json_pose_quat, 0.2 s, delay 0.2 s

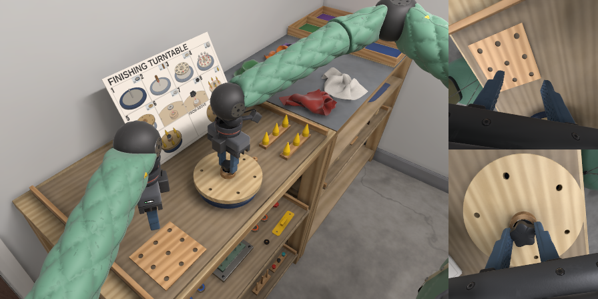R 693 146 97, 0 0 -100, -99 -14 0, 32. L 643 402 133, 0 1 -100, 93 -36 0, 55. Camera 162 564 761, 59 -45 -67, -61 -80 0
{"right": {"position": [0.693, 0.146, 0.097], "rotation": [0.001, -0.755, 0.656, -0.001], "gripper": 0.032}, "left": {"position": [0.643, 0.402, 0.133], "rotation": [0.004, -0.824, -0.567, -0.002], "gripper": 0.055}}

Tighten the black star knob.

{"right": {"position": [0.692, 0.147, 0.098], "rotation": [0.000, -0.766, 0.642, -0.001], "gripper": 0.046}, "left": {"position": [0.642, 0.403, 0.133]}}
